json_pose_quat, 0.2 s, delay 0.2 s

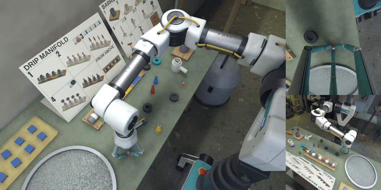R 417 188 18, 0 0 -100, -63 78 0, 14, tips 0 -13 199, 12 7 199, -12 7 199. Base. Camera 223 403 827, 29 -49 -82, -85 -52 1
{"arm": {"position": [0.417, 0.188, 0.018], "rotation": [0.001, 0.334, -0.943, -0.001], "gripper": 0.014, "thumb": [0.000, -0.013, 0.199], "index": [0.012, 0.007, 0.199], "middle": [-0.012, 0.007, 0.199]}, "base": [0.000, 0.000, 0.000]}

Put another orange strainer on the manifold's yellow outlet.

{"arm": {"position": [0.421, 0.183, 0.036], "rotation": [0.001, 0.295, -0.955, 0.000], "gripper": 0.000, "thumb": [0.000, -0.009, 0.198], "index": [0.006, 0.004, 0.198], "middle": [-0.006, 0.003, 0.198]}}
